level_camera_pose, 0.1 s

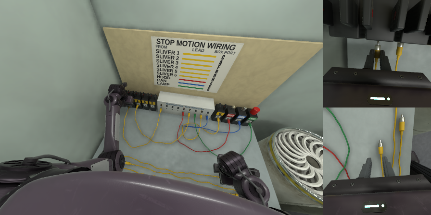R 295 619 71, 25 97 -3, -17 1 -99, 27. L -235 610 491, 5 97 25, 98 0 -19, 13. Base. Head 10 52. Camera 679, 0 79 61, 100 0 0
R574655268525597497483501401027 L441652373505597525598500481013 B500500500 E500500

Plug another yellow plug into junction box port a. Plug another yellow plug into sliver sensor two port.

R577658265525597494477500403027 L441652373505597525598500481000
